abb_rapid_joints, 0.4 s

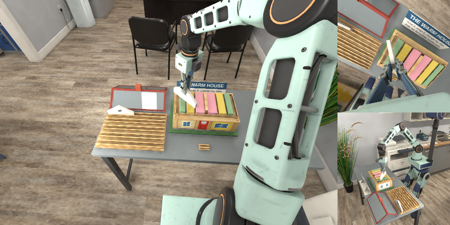R joints 15 38 38 90 -26 60 -16, 556 103 216, 0 0 -100, 72 -70 0, 11. Torso joints 405. Base. Camera -4 141 729, 63 5 -78, 7 -100 0
MoveAbsJ [15.0,37.9,37.8,90.4,-25.7,60.3,-16.2], vmax, fine, tool0;
g_MoveTo 10.7;
Set_torso [404.9];
Set_base [0.0,0.0,0.0];

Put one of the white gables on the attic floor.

MoveAbsJ [22.0,36.2,34.5,91.7,-23.0,59.6,-10.2], vmax, fine, tool0;
g_MoveTo 0.0;
Set_base [-0.1,0.1,0.0];
